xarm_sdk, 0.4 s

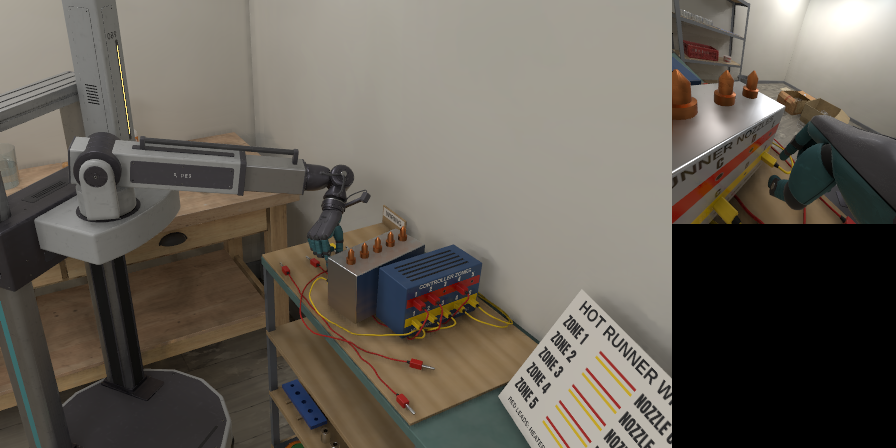R 611 186 950, 31 -22 -92, -24 -96 14, 9, tips 15 28 122, 15 68 123, 7 35 84, -8 30 77, -19 32 69. Base. Camera 1206 -1182 1884, -35 80 -48, 92 40 1
arm.set_servo_cartesian([611.3, 186.2, 949.7, 171.1, -20.7, -10.6])
arm.set_gripper_position(79)
arm.move_thumb(15.4, 27.8, 121.9)
arm.move_index(15.3, 68.3, 123.0)
arm.move_middle(6.7, 34.7, 84.1)
arm.move_ring(-8.3, 30.1, 76.8)
arm.move_little(-18.6, 32.2, 69.5)
base.move(0.0, 0.0, 0.0)

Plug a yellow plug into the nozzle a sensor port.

arm.set_servo_cartesian([607.3, 219.4, 958.6, 174.6, -19.8, 4.6])
arm.move_thumb(15.6, 28.2, 121.4)
arm.move_index(15.1, 67.2, 123.1)
arm.move_middle(6.2, 35.9, 86.1)
arm.move_ring(-8.3, 30.9, 77.5)
arm.move_little(-18.2, 32.5, 70.2)
base.move(-0.1, 0.0, 0.0)
